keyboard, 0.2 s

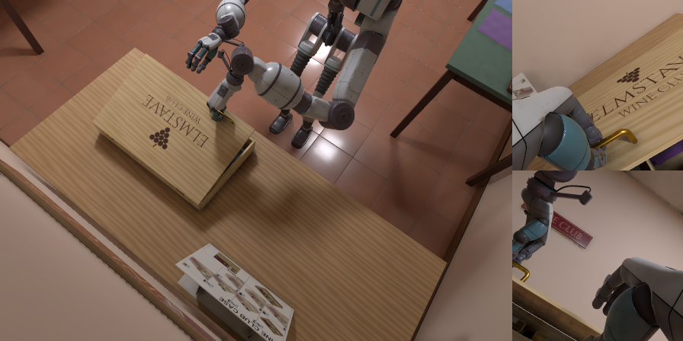R -165 1149 973, -49 56 -66, -33 -83 -45, 44, tips 22 26 153, 30 90 155, 6 90 155. L -55 1151 753, 3 100 3, 60 -5 80, 0, tips 21 -49 152, 28 -66 155, 6 -67 154. Base. Camera 2197, 7 91 40, 100 -8 0

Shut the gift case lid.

L> d2 f9 w4 k2 j1
